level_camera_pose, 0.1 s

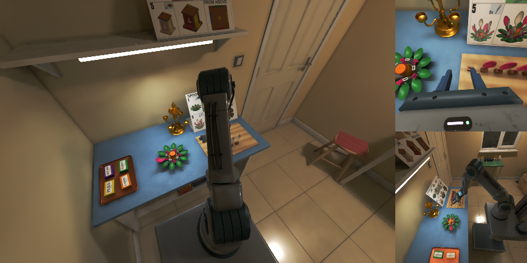R 43 708 632, -37 77 52, 81 0 58, 45. Base. Camera 1628, 0 72 69, 100 0 0
R511677408463577552581500558045 B500500500

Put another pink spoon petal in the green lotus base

R522679415469572562589500545045
